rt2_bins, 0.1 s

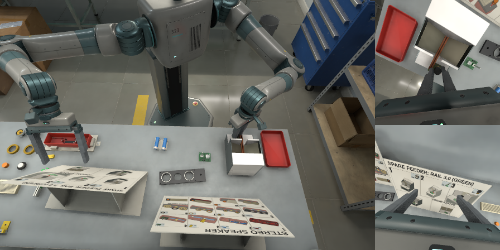R 400 -639 276, 47 -25 -85, -47 -88 0, 128. L 563 19 114, 1 -1 -100, 8 -100 1, 25. Base. Camera 823 -392 919, -45 25 -86, 50 87 0

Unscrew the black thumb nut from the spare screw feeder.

0 128 128 128 128 128 128 0 128 128 128 128 128 144 210 128 128 128
